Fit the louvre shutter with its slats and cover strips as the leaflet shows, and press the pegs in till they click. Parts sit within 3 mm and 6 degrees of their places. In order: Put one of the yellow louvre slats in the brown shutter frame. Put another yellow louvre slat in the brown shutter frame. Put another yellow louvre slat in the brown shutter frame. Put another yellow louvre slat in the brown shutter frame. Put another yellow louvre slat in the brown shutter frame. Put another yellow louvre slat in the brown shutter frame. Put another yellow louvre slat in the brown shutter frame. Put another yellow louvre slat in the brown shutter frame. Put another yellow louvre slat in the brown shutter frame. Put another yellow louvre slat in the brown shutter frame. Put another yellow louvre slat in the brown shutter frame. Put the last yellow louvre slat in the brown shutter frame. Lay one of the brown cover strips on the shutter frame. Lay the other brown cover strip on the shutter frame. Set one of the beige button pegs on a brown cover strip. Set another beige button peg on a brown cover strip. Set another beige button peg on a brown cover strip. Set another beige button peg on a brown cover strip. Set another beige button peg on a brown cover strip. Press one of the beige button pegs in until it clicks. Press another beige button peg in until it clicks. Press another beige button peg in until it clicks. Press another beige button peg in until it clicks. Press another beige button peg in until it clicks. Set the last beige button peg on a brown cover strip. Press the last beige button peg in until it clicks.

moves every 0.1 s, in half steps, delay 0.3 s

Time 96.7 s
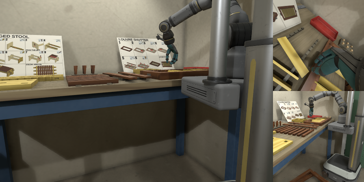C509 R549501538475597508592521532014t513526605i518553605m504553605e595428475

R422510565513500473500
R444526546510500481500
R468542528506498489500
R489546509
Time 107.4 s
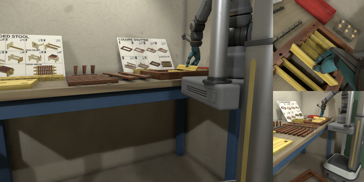C509 R575506508444583499578553535001t513532605i518546605m503546606e590412431

R494510500497496500500
R492510497
R492512497
R492512497497500500500t499511497
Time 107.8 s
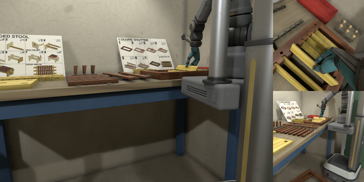C509 R574507507444583497577553535001t513532605i518546605m503546606e591412432

R495510497
hold
hold
hold
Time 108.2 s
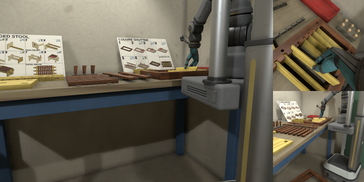C509 R572509507445583495577553536001t513532605i518546605m503546606e593411435

R500502497500500500500
R502500499503502500500
R503500497504502502500
R503498497505504503500
R505498496505504503500
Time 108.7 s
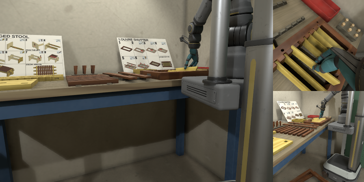C509 R572509507445583495577553535001t513532605i518546605m503546606e593411435

R506498498505504503500
R506498498505504503500
R506496498505504503500
R506496498504504502500
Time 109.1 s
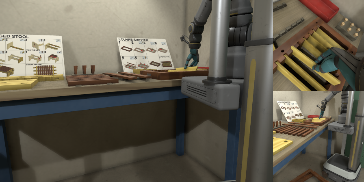C509 R572509507443582499577553536001t513532605i518546605m503546606e591412432

R506498498504504502500
hold
hold
Rt498511496m501496498
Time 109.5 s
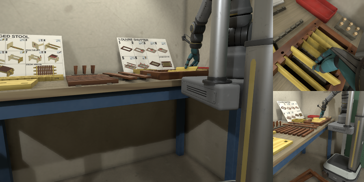C509 R573508507442581503577553535001t513532605i518546605m503546606e589412430

hold
hold
R502500499
R502500499502500499500
R500500497503502500500
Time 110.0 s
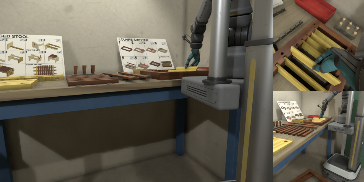C509 R573508507442581505577553535001t513532605i518546605m504545606e589412429

R500502497504502499500
R500504497503504500500
R500506497503504500500
R499506496504504502500
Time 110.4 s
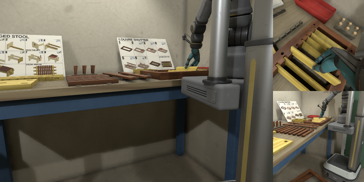C509 R573508507442581506577553536001t513532605i518546605m504546606e588412429

hold
hold
hold
hold
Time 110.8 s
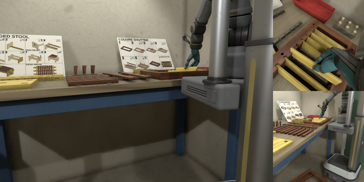C509 R573509507442581509578552535001t513532605i518546605m504545605e587412427

R503500497501500502500
R505500496
R505498496503502503500
R505498496503502503500
R506498498504502505500
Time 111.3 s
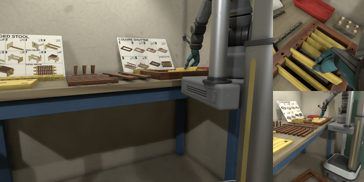C509 R573509507441580510578552535001t513532605i518546605m504545605e587412427

R505498496505502503500
R505500496t497511496i500494498m500497499
R503502495504502502500
R502504496
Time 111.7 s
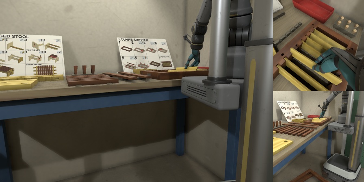C509 R573509506440579512577553536001t513532605i518546605m504545605e587412426

R502504496
hold
hold
R503500497
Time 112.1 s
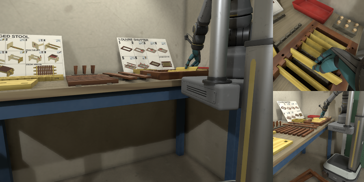C509 R573509506439578515577553536001t513532605i518546606m504546606e587413425

hold
R504498499
R506496500
hold
R507496499
hold
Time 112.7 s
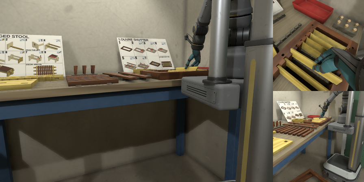C509 R573509506439578515577553536001t513532605i518546606m504546606e587413425

R506496498
R504498499
hold
hold
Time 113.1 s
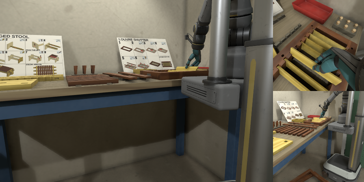C509 R574508506439578515577553536001t513532605i518546606m504546606e586413424

Rt499509497i499495498m500498499
Rt500503499i500498499m500499499
Rt500499500i500501500m500501500
Rt500499500i500501500m500501500
Rt499498500i500502500m500502500
Rt499498500i500503500m500503500
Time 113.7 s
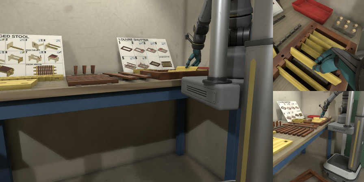C509 R574508506439578515577553536003t513531605i518547606m504546606e586413424

Rt499495500i500505500m500506500
Rt500497500i500503500m500504500
hold
Rt500500499
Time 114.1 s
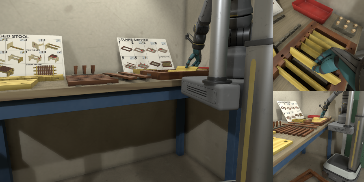C509 R574508506439578514577553536007t512529605i518549606m504549606e586413424

Rm500500499
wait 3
R503494500
R504488505
R506474513
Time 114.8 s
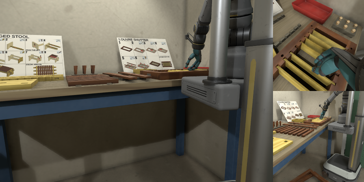C509 R574508506439578515577553536012t512527604i518552606m504552605e586413424

R502466527
R482468547499502493500
R462476560499502487500
R447488561500502484500
